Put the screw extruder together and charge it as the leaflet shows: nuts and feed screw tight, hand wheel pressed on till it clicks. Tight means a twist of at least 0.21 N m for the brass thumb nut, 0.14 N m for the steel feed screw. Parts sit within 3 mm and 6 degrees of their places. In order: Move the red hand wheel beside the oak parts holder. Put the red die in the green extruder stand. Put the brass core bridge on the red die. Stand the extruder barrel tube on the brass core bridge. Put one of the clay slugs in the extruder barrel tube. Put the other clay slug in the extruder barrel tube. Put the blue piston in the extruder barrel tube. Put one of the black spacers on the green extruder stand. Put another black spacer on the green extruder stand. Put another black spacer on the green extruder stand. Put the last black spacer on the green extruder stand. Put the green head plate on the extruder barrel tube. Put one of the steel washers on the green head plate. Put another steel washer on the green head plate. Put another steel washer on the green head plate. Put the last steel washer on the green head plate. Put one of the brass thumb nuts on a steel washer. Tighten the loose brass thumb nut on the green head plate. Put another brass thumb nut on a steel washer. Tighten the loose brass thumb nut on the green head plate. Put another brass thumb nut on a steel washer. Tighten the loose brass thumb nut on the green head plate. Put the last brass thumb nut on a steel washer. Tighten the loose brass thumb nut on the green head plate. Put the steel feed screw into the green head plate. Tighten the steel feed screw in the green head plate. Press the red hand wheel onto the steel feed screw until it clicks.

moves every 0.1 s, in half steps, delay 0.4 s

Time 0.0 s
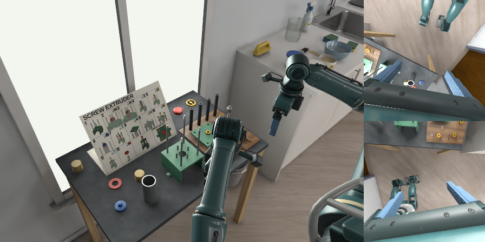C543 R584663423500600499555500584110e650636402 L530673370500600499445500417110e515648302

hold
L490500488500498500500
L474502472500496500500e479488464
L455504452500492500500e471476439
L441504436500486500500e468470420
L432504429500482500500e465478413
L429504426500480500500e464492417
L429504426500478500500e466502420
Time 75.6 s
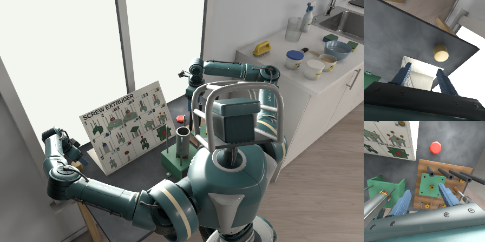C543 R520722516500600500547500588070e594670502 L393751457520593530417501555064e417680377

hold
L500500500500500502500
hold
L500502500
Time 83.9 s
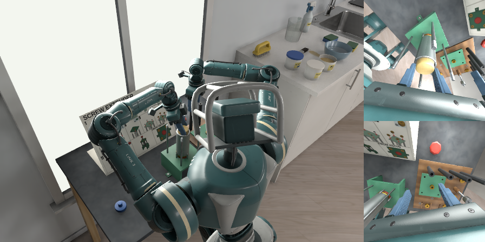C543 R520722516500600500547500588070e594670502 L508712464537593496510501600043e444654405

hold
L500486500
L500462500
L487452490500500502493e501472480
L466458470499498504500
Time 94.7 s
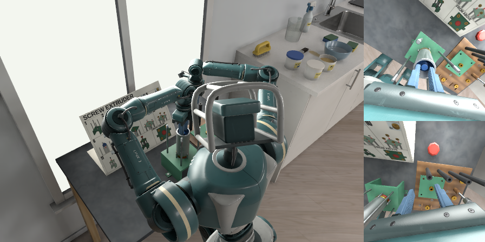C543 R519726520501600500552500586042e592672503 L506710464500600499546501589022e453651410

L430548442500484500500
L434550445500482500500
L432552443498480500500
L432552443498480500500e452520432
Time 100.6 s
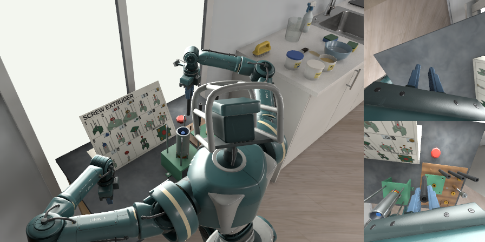C543 R512705511500600500547500588017e584661500 L435753406500600500488500599022e417679335

R463442425500470500500e455462477
R463444425500472500500e454460472
R461444425498474500500
R463446425498476500500
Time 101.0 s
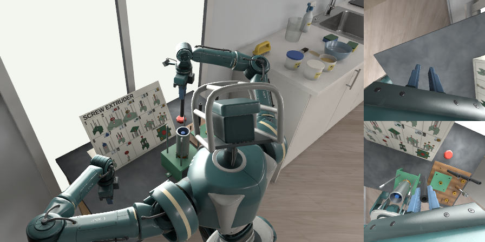C543 R503692495500600499527501596017e575654497 L435752406500600500488500599022e417679335

R465452430500480500500
R470464436500486500500
R479492456500492500500
R489518478500496500500
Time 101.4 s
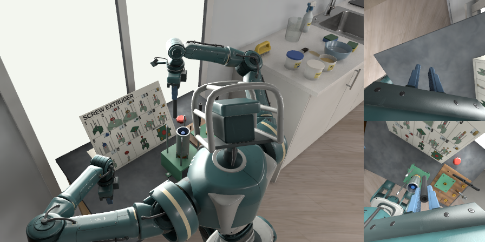C543 R496681481500600499509501600017e567648493 L435752406500600500488500599022e417679335

R497518493e502502502
Re504498501
R500500500
hold
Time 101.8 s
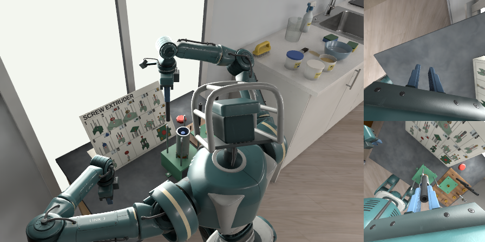C543 R490675467501600500497501600017e557644487 L435752406500600500488500599022e417679335

hold
hold
R502506498500500502500
R502510498
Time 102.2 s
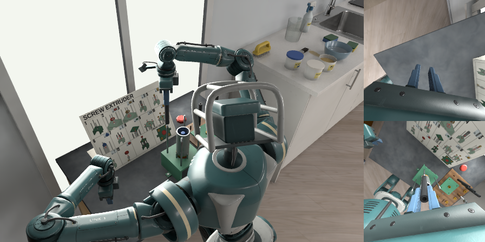C543 R489677467501600499497501600017e558644487 L435752406500600500488500599022e417679335

R500512498
R498512500
R500512500
R502510500
R500506500
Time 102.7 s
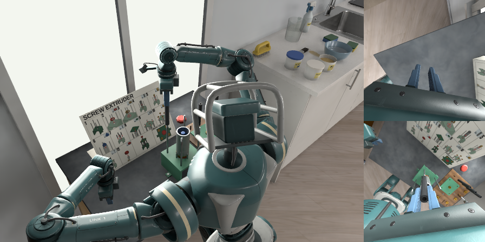C543 R490678466500600499497501600017e558644488 L435752406500600500488500599022e417679335

hold
hold
hold
R500510500
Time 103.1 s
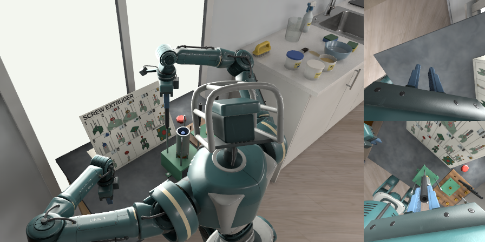C543 R490680466500600499497501600017e559645489 L435752406500600500488500599022e417679335

R500520500
R502526500
R502522500
R500516500
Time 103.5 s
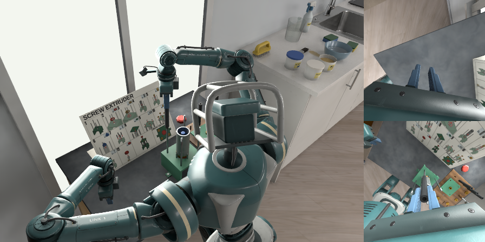C543 R489681466500600499497501600017e558646489 L435752406500600500488500599022e417679335

hold
hold
R498504502
R498494502e497492493
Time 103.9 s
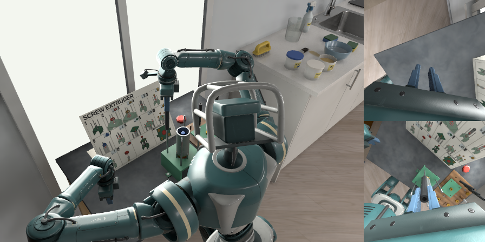C543 R490684466499600499497501600017e559647490 L435752406500600500488500599022e417679335

R498490502
R500494498
R500504498
R500512500
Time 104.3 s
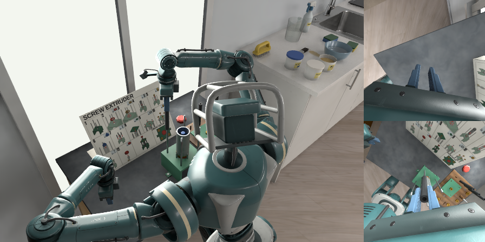C543 R489684466500600499497501600017e559647490 L435753406500600500488500599022e417679335

R500514502
R500514500
hold
R500502500
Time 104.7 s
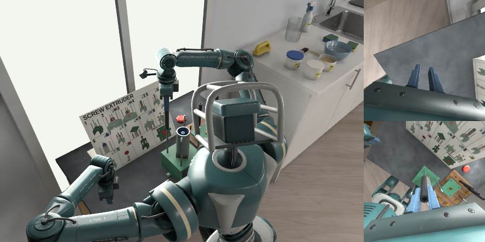C543 R489684466500600499497501600017e559646489 L435752406500600500488500599022e417679335

hold
hold
R500520500
R500542500
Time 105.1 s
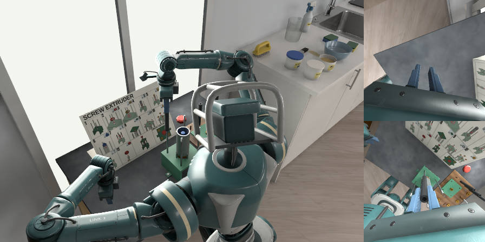C543 R489686466500600499497501600017e559647490 L435752406500600500488500599022e417679335

R500564500
R500578500e501526516
R500586500e501528516
R500586500e498532516
R498584500e496534515
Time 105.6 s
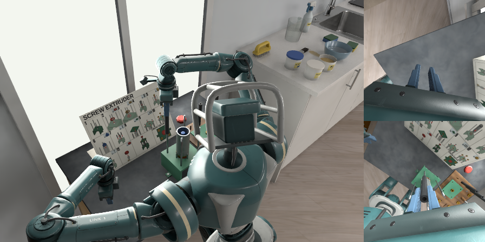C543 R489694466500600499497501600017e559651493 L435752406500600500488500599022e417679335

R498576500e494532513
R498560500e494524509
R498540500
R498520500
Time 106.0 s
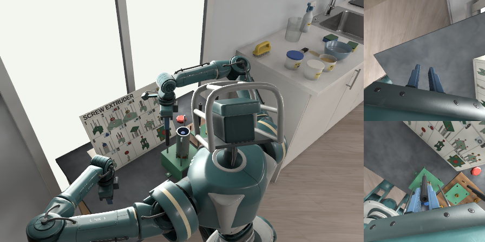C543 R489713466500600499497501600017e558658496 L435752406500600500488500599022e417679335

R498506500
hold
hold
R498502500500498500515
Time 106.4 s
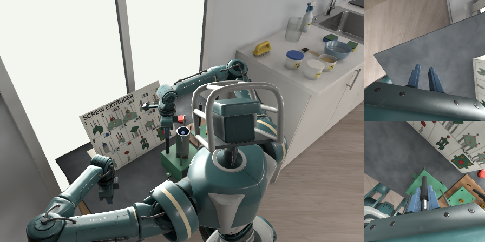C543 R490723466500600499497501600017e558661497 L435752406500600500488500599022e417679335

R498502500500498500511
R500500500500500500500
hold
R500486500
R500462500
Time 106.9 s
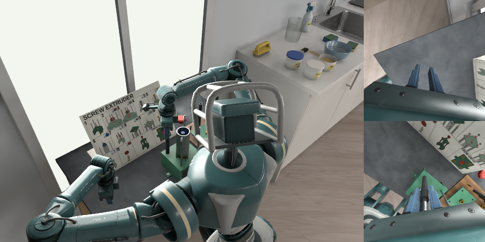C543 R489723466500600499496501600030e557662497 L435753406500600500488500599022e417679335

R500434500
R500412500
R509418518500504500508e520466489
R529446547500512500500
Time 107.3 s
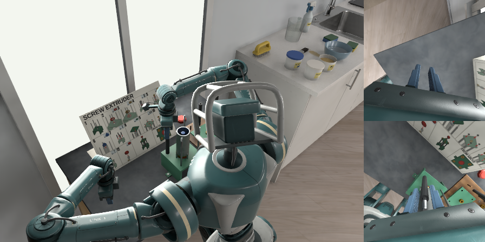C543 R489719466500600499496501600028e558660497 L435752406500600500488500599022e417679335

R545480574500520498500
R551504587500526498500
R553516589500530500500e568518517
R553520589500534500500
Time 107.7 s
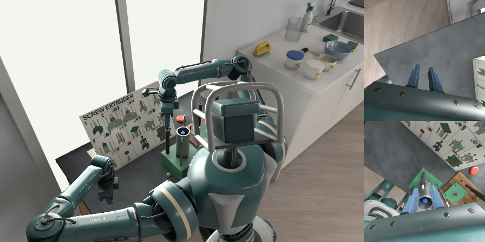C543 R492703471499600499500501600036e563655496 L435753406500600500488500599022e417679335

R551520587502536500500
R549522585502536500500
R550520583500536498500
R550520583500536498500e544518503
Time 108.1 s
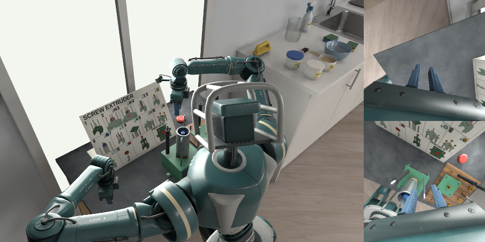C543 R503706490500600499522501597036e578659500 L435752406500600500488500599022e417679335

R549520585500536500500e540514500
R551520587502536500500e536516500
R553526587502534498500e530520501
R551534585500532498500e524522502
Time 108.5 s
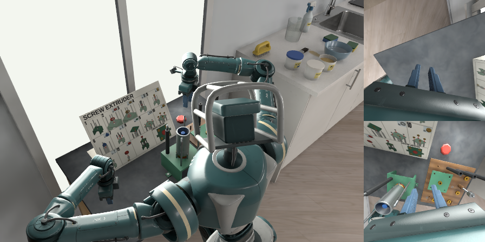C543 R514710508500600499548501588036e588664501 L435752406500600500488500599022e417679335

R541548571500528500500e520524503
R529564549502520500500e518526503
R516568529502512500500e510524504
R506558511
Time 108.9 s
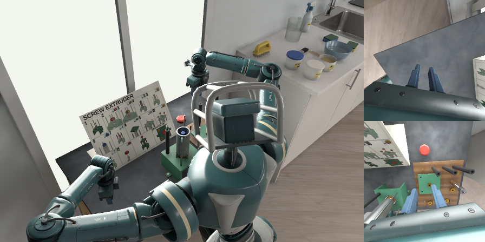C543 R525716527500600499569500572036e595668501 L435752406500600500488500599022e417679335

R502536502
hold
R498502498
hold
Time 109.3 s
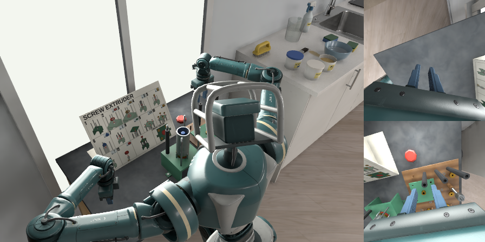C543 R530728534500600500576500564036e597672502 L435753406500600500488500599022e417679335

R500500500
R500508500
R500520500
R498532500
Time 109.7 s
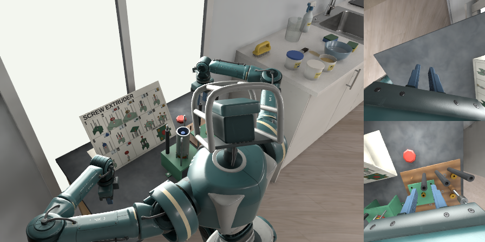C543 R530731534500600500576500565036e598674502 L435752406500600500488500599022e417679335

R498540500
R498540498
R500534498
R500522500
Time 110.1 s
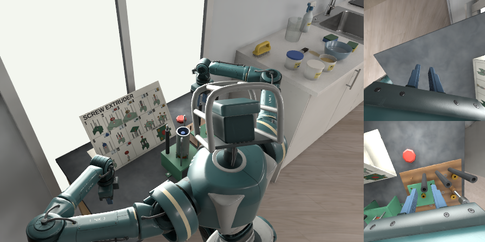C543 R529735534500600500576500565036e598675502 L435752406500600500488500599022e417679335

hold
R500502500
R500500500500500500464
hold
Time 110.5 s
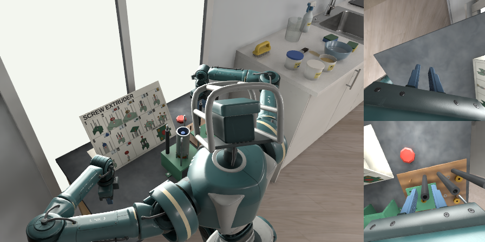C543 R529742534500600500576500565036e597678503 L435752406500600500488500599022e417679335

hold
hold
hold
hold
R500496500
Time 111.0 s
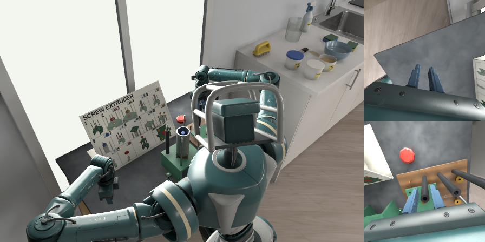C543 R529743534500600500576500564022e597678503 L435752406500600500488500599022e417679335

R500476500
R500452500
R500430500e501470494
R500420500
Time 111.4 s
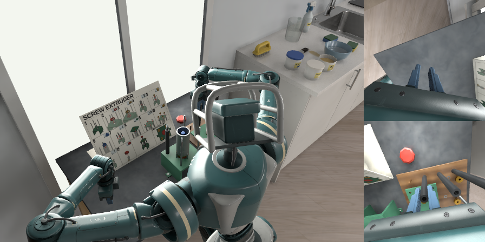C543 R529742534500600500576500565017e597678503 L435752406500600500488500599022e417679335

R500428500
R500446500
R500472500
R500490500
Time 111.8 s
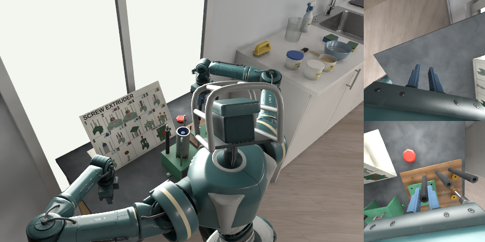C543 R529729534500600500576500565017e598673502 L435752406500600500488500599022e417679335

hold
hold
R497476493500498500500
R493452483500494500500
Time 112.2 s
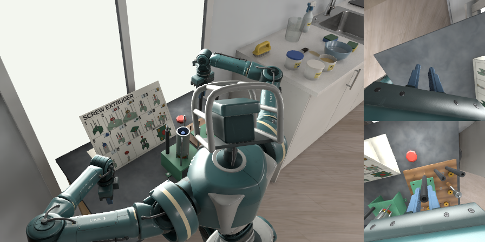C543 R529721534500600500576500565017e597671502 L435752406500600500488500599022e417679335

R484434461500486500500
R475430439500476500500e489466492
R469430426500470498500e485462490
R470434422498466498500e481466491
R469436424498464500500e477468492
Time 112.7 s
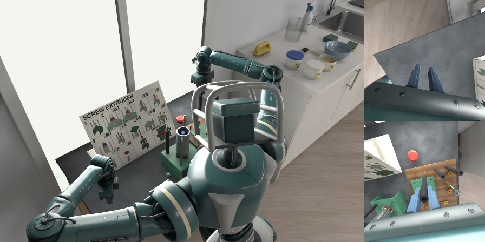C543 R528714531500600500574500567017e596668501 L435752406500600500488500599022e417679335

R469438426498462500500e475468492
R471438427498462500500e471468489
R469438426498462500500e468466487
R469436424500464500500
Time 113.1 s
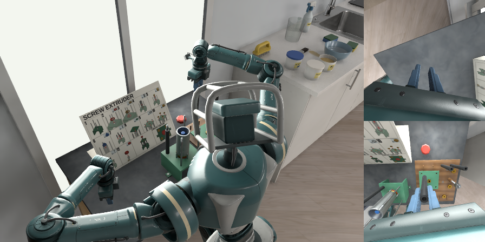C543 R523701517500600500559500581017e594662499 L435753406500600500488500599022e417679335

R468436422500466500500e463452476
R467442424498470500500e464448470
R472452431498478500500e468458473
R481484452500486500500
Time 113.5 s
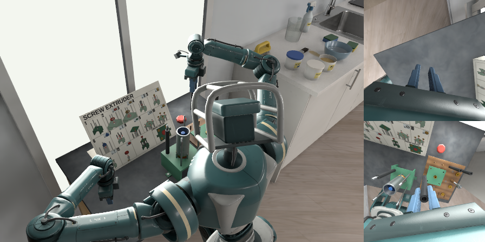C543 R515686499500600499530500595017e585652496 L435752406500600500488500599022e417679335

R490514474500492500500
R495518491
hold
hold
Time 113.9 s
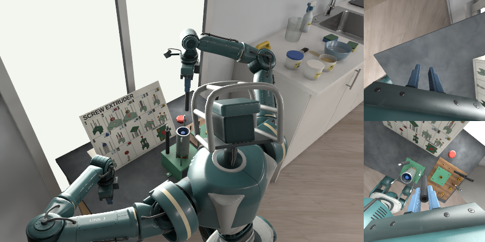C543 R509674484501600499511501599017e579644491 L435753406500600500488500599022e417679335

hold
R500504500500500502500
R502508498
R502510500
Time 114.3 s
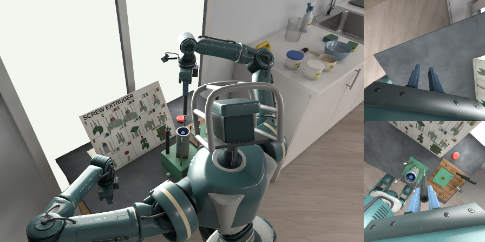C543 R508677482501600499509501600017e578645492 L435752406500600500488500599022e417679335

R500512500
R498512500
R500512500
hold
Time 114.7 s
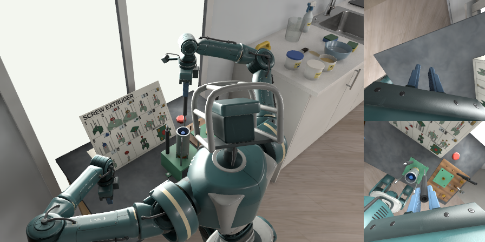C543 R508678482500600499509501600017e579645492 L435752406500600500488500599022e417679335

hold
hold
R500510500
R500520500
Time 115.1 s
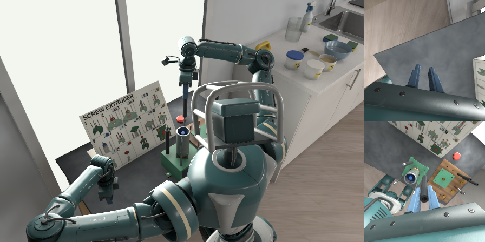C543 R508681482500600499509501600017e580646493 L435752406500600500488500599022e417679335

R500526500
R500524500
hold
R500502500
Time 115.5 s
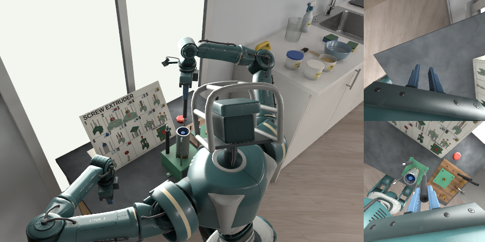C543 R508683481500600499508501600017e580647493 L435752406500600500488500599022e417679335

R500500500
hold
R500504500
R500520500
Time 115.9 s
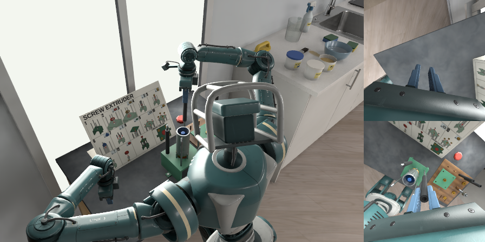C543 R508686481500600499509501600017e580649494 L435752406500600500488500599022e417679335

R500540500e507510507
R500562500e508518511
R500578500e506526515
R500586500e503532517
R500586500e501532516
R500584500e500530514
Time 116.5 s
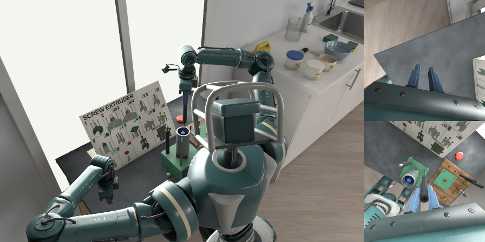C543 R508690481500600499509501600017e581650495 L435752406500600500488500599022e417679335

R500576500
R500560500
R500540500
R500520500
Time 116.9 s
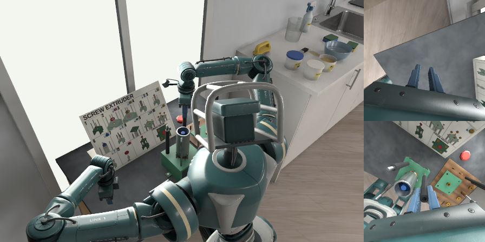C543 R508711481500600499509501600017e581658499 L435752406500600500488500599022e417679335

R500506500
hold
hold
R500500500500500500514
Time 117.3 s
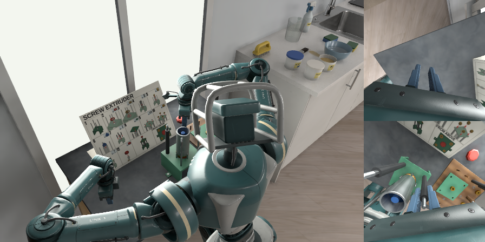C543 R508723481500600499509501600017e581662501 L435752406500600500488500599022e417679335

R500500500500500500511
hold
hold
R500486500
R500462500
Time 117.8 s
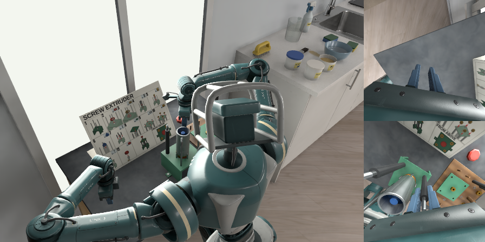C543 R508723481500600499509501600022e581662501 L435752406500600500488500599022e417679335

R500434500
R500410500e505462483
R509418518500504500508e515468484
R526450551500512500500e535492495
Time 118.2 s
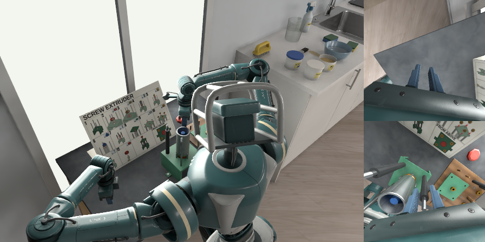C543 R508720482500600499509501600028e581661500 L435752406500600500488500599022e417679335

R542484580500520500500e548514504
R550508591500526500500e552524504
R550520593500532500500e550528504
R550524593502536498500e542526503
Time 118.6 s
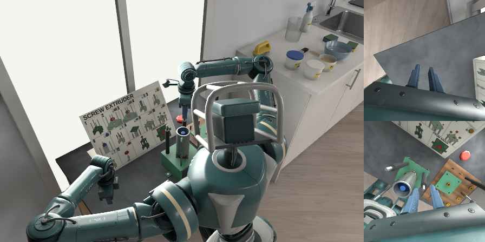C543 R510704484500600499511501599034e585656498 L435752406500600500488500599022e417679335

R550526591502536498500e536524502
R549524589502536500500e530522501
R546522590500538500500
R548524593500538500500
